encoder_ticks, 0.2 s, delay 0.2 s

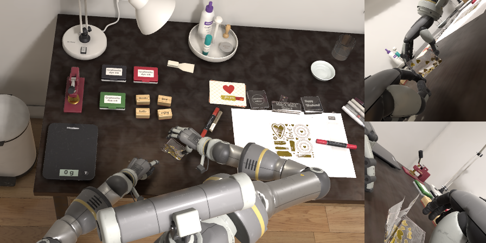R joints -24 60 18 117 9 -12 50, 519 -404 789, 45 4 -89, 89 9 45, 63, tips 12 1 104, 18 77 106, 3 77 105, -11 77 103, -23 78 91. L joints 82 5 -96 85 47 -21 13, 519 -258 763, 6 -37 -93, -16 91 -38, 0, tips 27 -66 80, 24 -92 102, 5 -33 54, -8 -32 50, -18 -32 46. Torso joints 168. Camera -20 426 2360, 31 -48 -82, -72 -68 12
1779,2734,2255,3381,2155,1908,2618,63,12,1,104,18,77,106,3,77,105,-11,77,103,-23,78,91,2985,2102,951,3012,2587,1812,2196,0,27,-66,80,24,-92,102,5,-33,54,-8,-32,50,-18,-32,46,168

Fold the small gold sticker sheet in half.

1828,2651,2241,3403,2122,1817,2612,48,13,13,105,17,72,106,3,75,105,-11,72,103,-23,74,92,2986,2102,951,3013,2588,1812,2196,0,27,-66,79,24,-92,102,4,-33,54,-8,-32,49,-19,-31,46,168
